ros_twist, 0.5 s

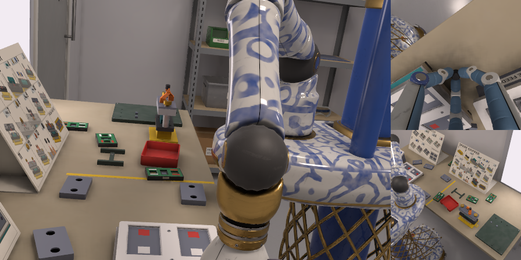R 317 497 15, 0 0 -100, 91 41 0, 10, tips 0 -13 146, 11 7 146, -11 6 146. Base. Camera 490 927 426, -22 -93 -29, -97 19 12

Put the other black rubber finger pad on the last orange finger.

twist: {linear: {x: -0.001, y: -0.004, z: 0.214}, angular: {x: 0.01, y: 0.00, z: -0.01}}
gripper: {position: 0.000}
thumb: {thumb_x: 0.000, thumb_y: 0.000, thumb_z: 0.000}
index: {index_x: 0.002, index_y: 0.001, index_z: 0.002}
middle: {middle_x: 0.000, middle_y: 0.000, middle_z: 0.000}
cmd_vel: {linear: {x: 0.000, y: 0.000}, angular: {z: 0.000}}
